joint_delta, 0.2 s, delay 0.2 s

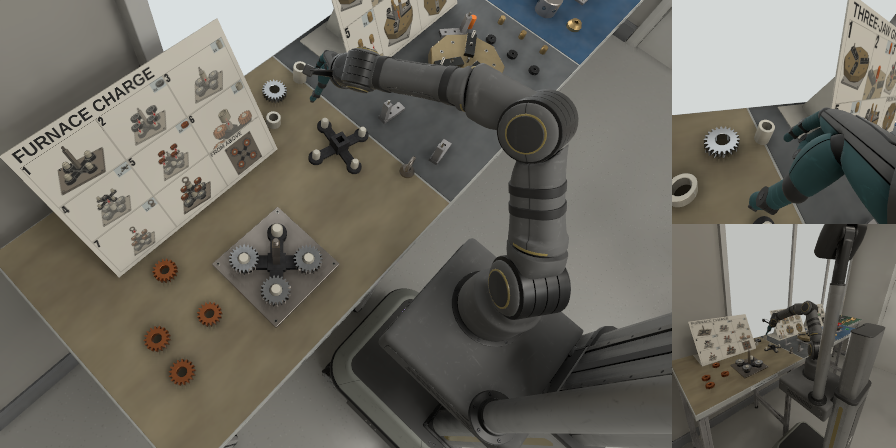R joints 37 37 38 89 114 -33 -83, 634 -100 106, 29 24 -93, 61 -79 -1, 47, tips 12 -1 105, 12 80 105, 5 37 62. Torso joints 530. Base. Camera 192 428 912, 21 -36 -91, -73 -68 10

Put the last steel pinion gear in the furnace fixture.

R508731575280516579267499t500500500i500500500m500500500 B500500500
